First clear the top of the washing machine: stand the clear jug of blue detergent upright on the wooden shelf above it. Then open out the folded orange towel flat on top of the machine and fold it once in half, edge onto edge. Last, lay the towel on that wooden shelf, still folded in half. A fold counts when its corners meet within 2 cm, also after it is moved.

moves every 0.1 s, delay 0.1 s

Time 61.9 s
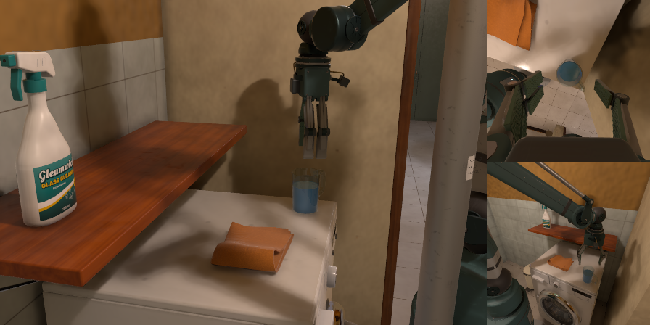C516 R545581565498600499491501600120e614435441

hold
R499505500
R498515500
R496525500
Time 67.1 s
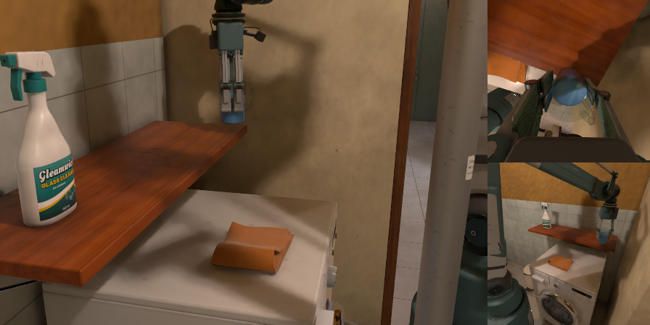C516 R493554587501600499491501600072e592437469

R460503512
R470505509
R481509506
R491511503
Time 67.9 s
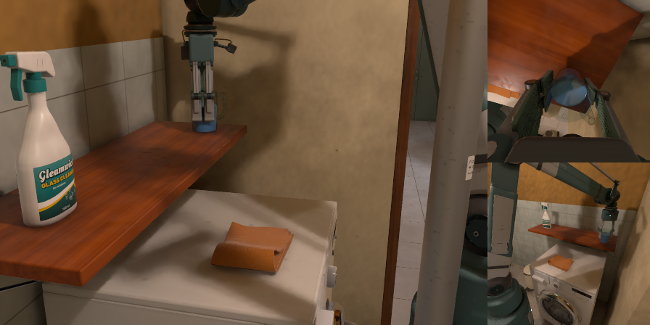C516 R473562594500600500491500600072e579442481

hold
R501499500
R501501500500500500540
R501501500500500500540
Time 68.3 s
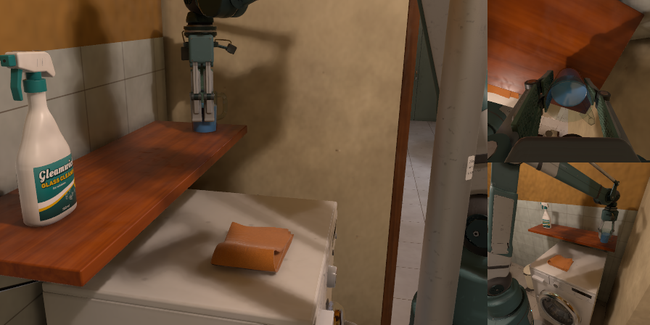C516 R473562594500600500491500600072e579442481

R500501500500500499540
R500501500500500500540
R500501500500500500540
hold
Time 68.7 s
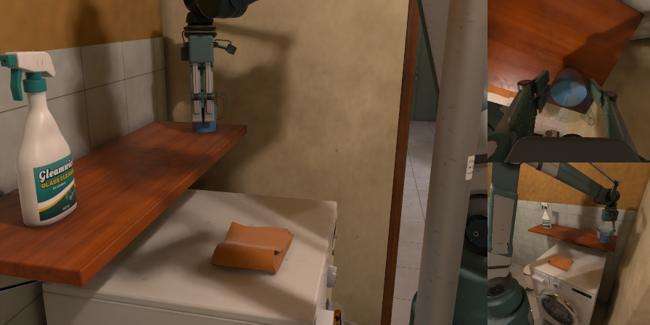C516 R473562594500600500491500600102e578442481

R500500500
hold
hold
hold
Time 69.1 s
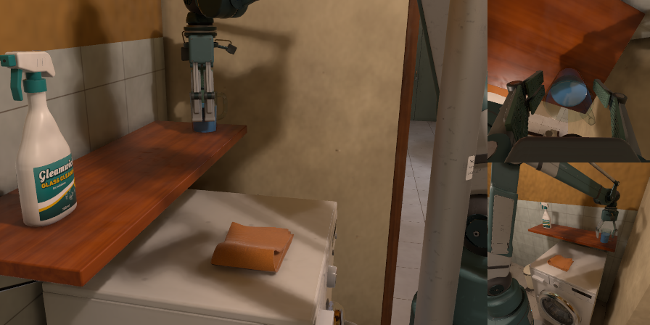C516 R473562594500600500491500600114e578442481

R500488500
R500474500
R500461500
R501455499
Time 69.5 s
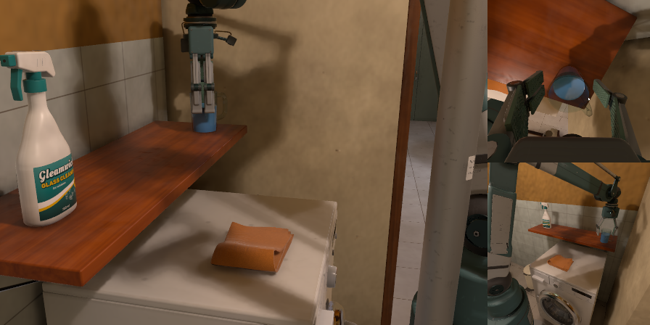C516 R473554594500600500491500600114e579442480

R510455493500501500500
R521463485500502500500
R533478477500503501500
R540492472499504501500
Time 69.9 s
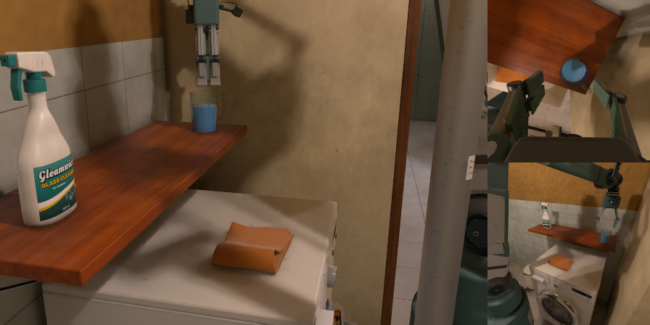C516 R479537589500600500493500600114e586439474

R543499470499504500500
R543500469499504499500
R544500469498504499500
R543501469498504499500
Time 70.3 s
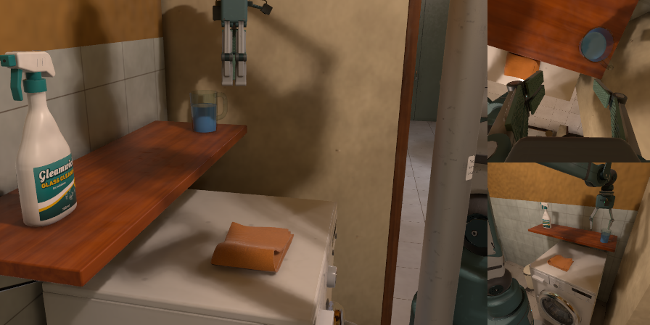C516 R498536576498600499499501600114e601435458

R541506467498504498500
R537511465497504498500
R528520464497504498500
R520528462498505499500
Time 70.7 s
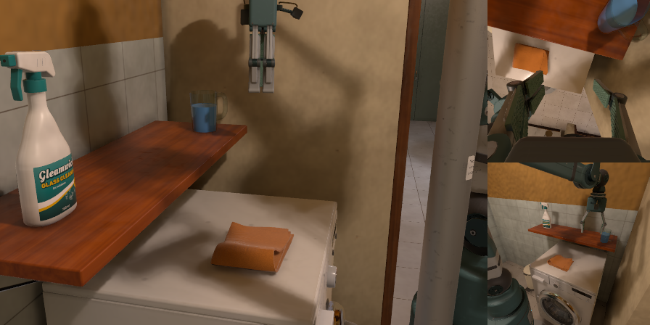C516 R513539563498600497505503600114e615435442

R510535463498505499500
R504538465498504499500
R499540466497503499500
R500540465497504499500
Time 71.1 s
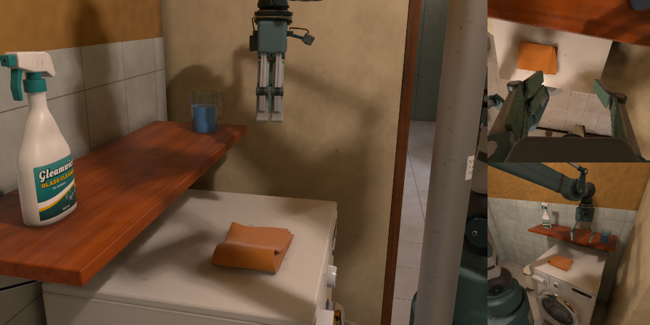C516 R518555545498600496512504599114e622436433

R499540466497504500500
R500540466498504500500
R499540467498504500500
R499540466497504500500
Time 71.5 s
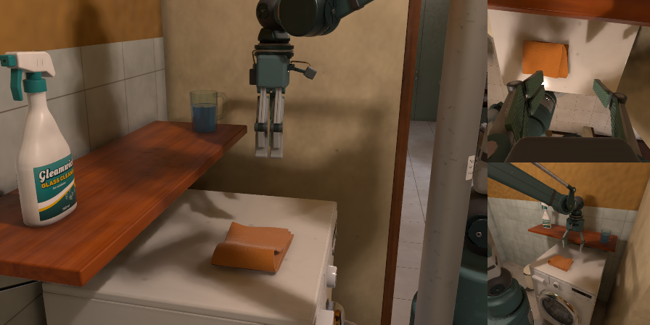C516 R518573530499600495518505598114e626436432

R500539467497503500500
R499536469497503500500
R499529475497503501500
R499520483498502501500
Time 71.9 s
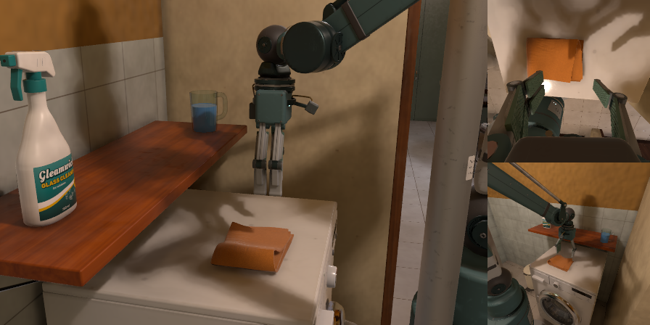C516 R517590516499600493523507597114e626436435

R500510491
hold
hold
R500500500
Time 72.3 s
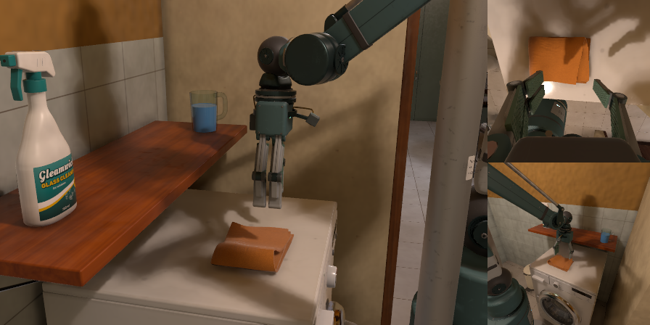C516 R517594513498600492524508597114e625436436

R500502500499501500461
R498512499500503500500
R496523498500505500500
R496529497500506500500
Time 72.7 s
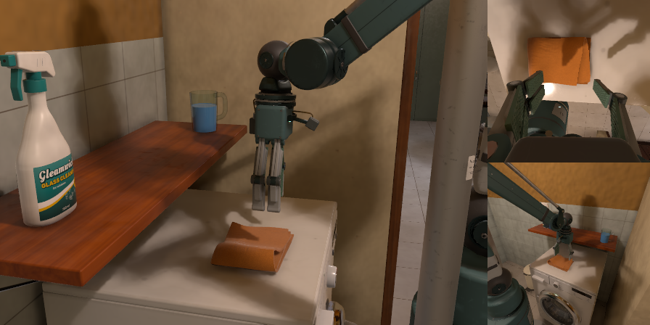C516 R517597512497600492528508596114e623436437

R498530498500506500500
R499528499
R499524500
R499521500
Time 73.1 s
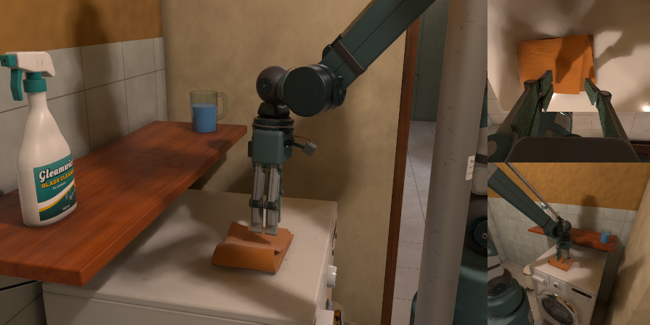C516 R516611512497600492534508594075e613435445

R500518500
R500511500
R500503500
hold
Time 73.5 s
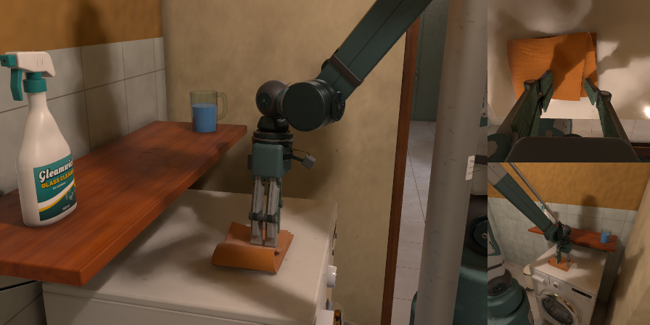C516 R516617512497600492534508594075e606435450

hold
R500501500499500500490
R500501500499500500490
R500500500500500500490
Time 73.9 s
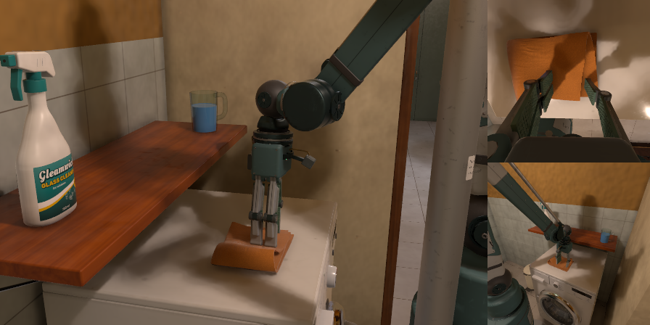C516 R516617512497600492534509594075e606435450

hold
R500501499500500500490
R500501500500500500490
R500501500500500500490
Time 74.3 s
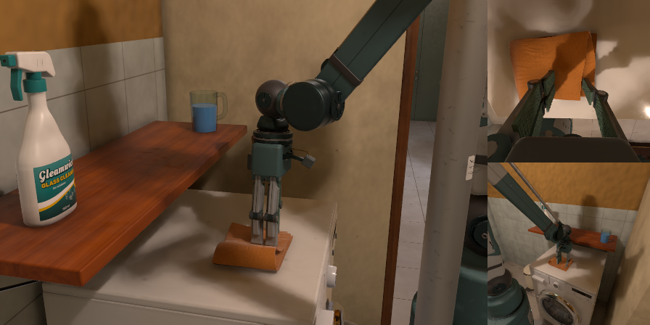C516 R516617512497600492534509594066e606435450

hold
R500501500500500500490
R501501500500500500490
R500501499500500500490
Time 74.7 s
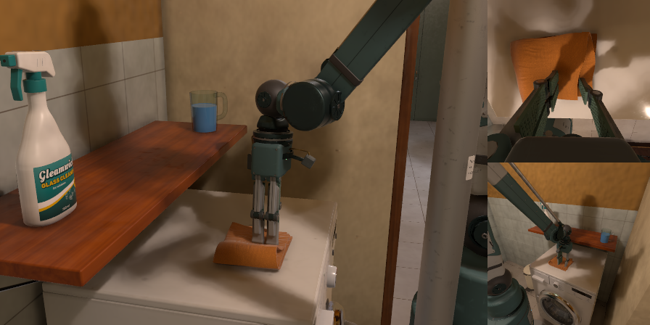C516 R516617512497600492534509594048e606435450

R500501499500500500490
R500501500500500500490
R500501500500500500490
R500501499500500500490
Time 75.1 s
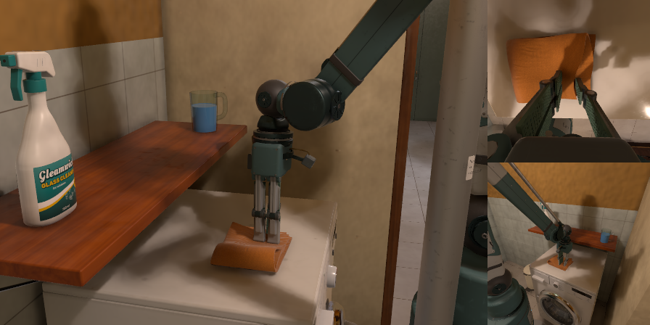C516 R516616512497600492534509594032e606435450

R500501499500500500490
R500501499500500500490
R500502499500500499490
R501502499500500499490
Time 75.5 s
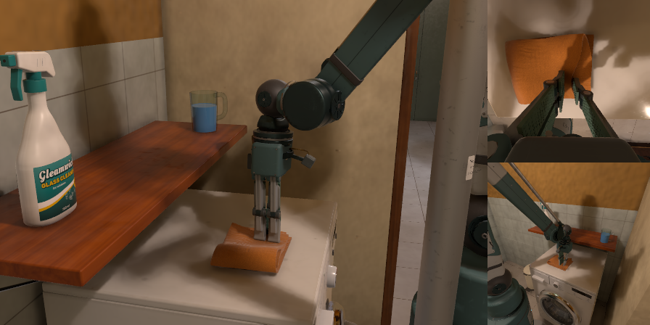C516 R516616512497600492534509594019e606435450

R501502499500500500490
R501502499500500500491
R500503499500500500492
R500503499501500500492
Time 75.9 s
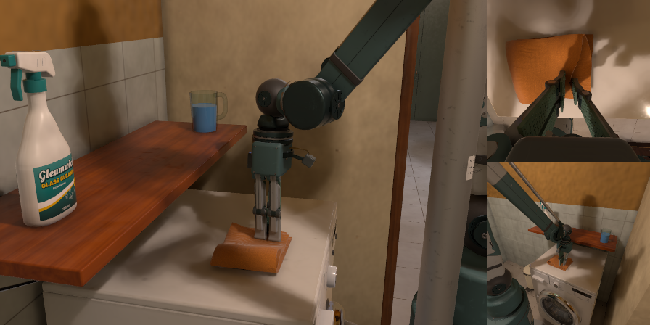C516 R516616512497600491534509593015e607435450

R500503499501500499492
hold
hold
hold
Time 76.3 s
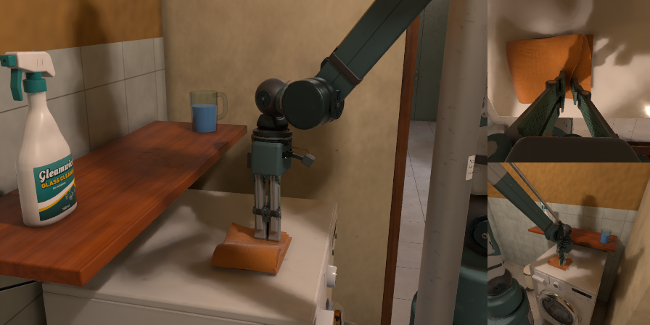C516 R516616512497600491534509593014e607435450

R502492500500499498500
R503479500500499496500
R504467500500499494494
R504457502500498493500
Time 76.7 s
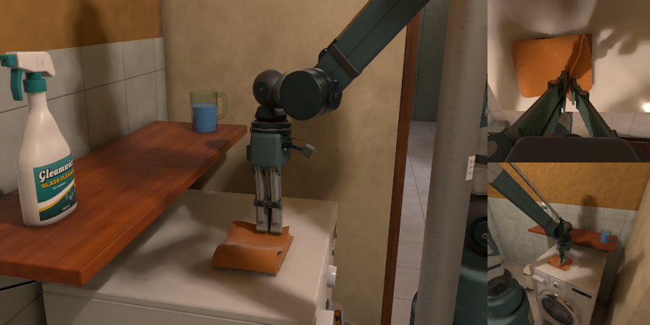C516 R516609512501600491534508594007e610435448

R505452504499498492500
R506451508499498491500
R506451512499498491500
R508452514499498492490
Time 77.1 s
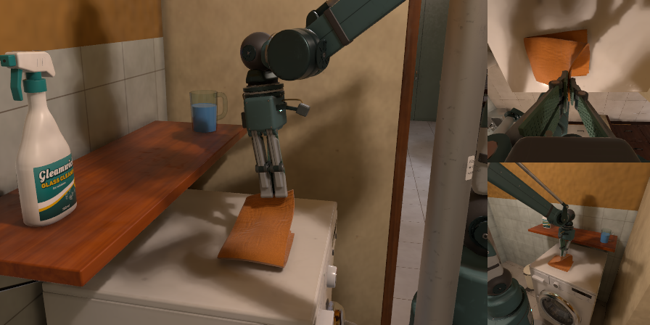C516 R519588515513599490532506595004e619435441

R508454517499498492500
R508454520499498491500
R508454521499498490500
R508454520499498490500
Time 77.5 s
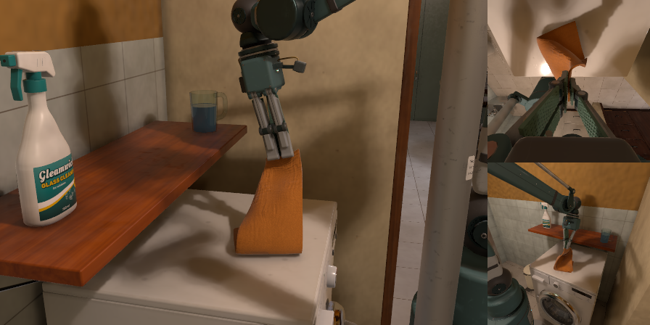C516 R522568523523596488530504595003e621435439

R508454520500498490500
R509454521500498490500
R509454521499498491500
R508454520499497491500
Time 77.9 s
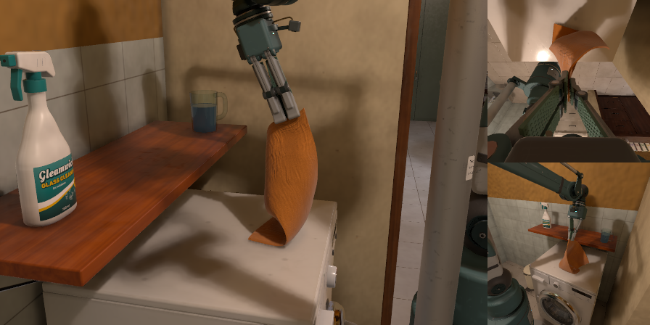C516 R525550530534593488529502596003e618435441

R508453520500497490500
R509453522501497491500
R509454523501498494500
R509455522
